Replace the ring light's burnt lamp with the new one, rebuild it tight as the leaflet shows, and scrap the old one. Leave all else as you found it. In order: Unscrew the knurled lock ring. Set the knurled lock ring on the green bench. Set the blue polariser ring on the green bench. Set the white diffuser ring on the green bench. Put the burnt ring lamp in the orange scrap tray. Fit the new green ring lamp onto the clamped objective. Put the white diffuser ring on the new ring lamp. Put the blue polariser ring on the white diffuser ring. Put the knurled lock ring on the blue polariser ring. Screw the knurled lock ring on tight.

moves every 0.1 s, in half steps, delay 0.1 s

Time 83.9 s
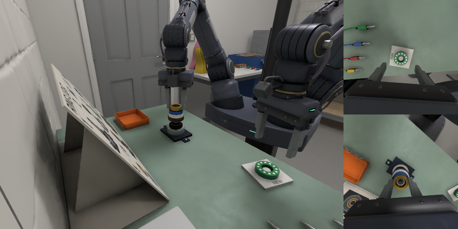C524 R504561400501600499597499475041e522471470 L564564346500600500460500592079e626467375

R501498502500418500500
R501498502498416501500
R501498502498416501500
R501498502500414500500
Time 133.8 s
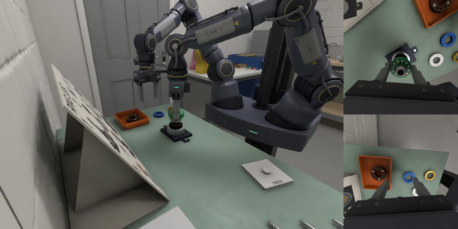C524 R475567440501600500572499569068e517473495 L505568400499600499504501600057e578483389

L506508501
L506506501
L504504502
hold
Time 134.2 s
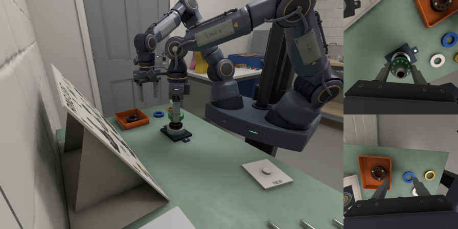C524 R475567440501600500572499569068e517473495 L505570400500600499504501600057e578483389

L503502501
L504502499
L504502499
hold
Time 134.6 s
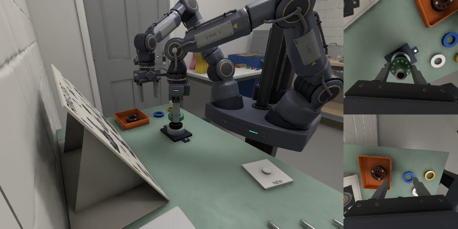C524 R475567440501600500572499569068e517473495 L505570400500600499504501600057e578483389

L504500499
L506502501
hold
L506502501
L506502501
L506504501
L506506501
L503498501500500500500
L504498499
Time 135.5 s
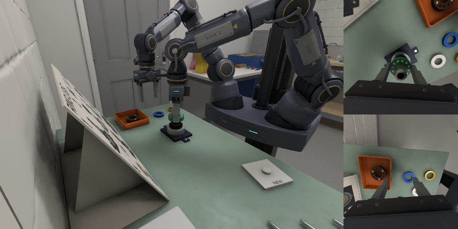C524 R475567440501600500572499569068e517473495 L505571400500600499504501600057e577484389

hold
hold
hold
hold
L506498501500500500518
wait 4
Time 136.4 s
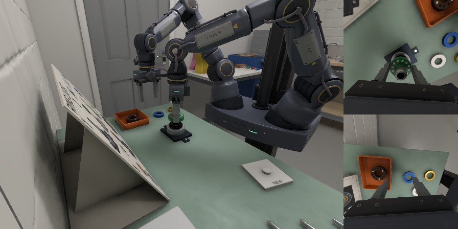C524 R475567440501600500572499569068e517473495 L505571400500600499504501600067e578483389

hold
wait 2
L502488499
L502478499
L503462501
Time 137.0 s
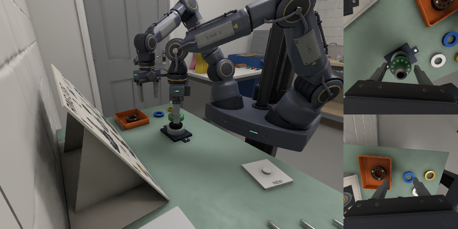C524 R475567440501600500572499569068e517473495 L505570400500600499504501600075e578483389

L503454501
L503448501
L506450498
L516456487500498500500
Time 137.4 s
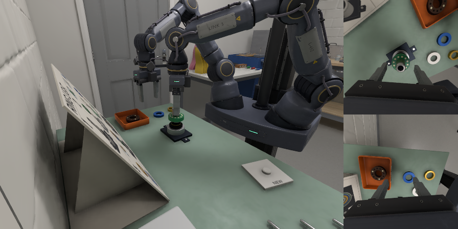C524 R475567440501600500572499569068e517473495 L505562400500600500504500600075e580481390

L530466476500494500500
L550480456500490500500
L563492440500486500500
L573498429500484500500
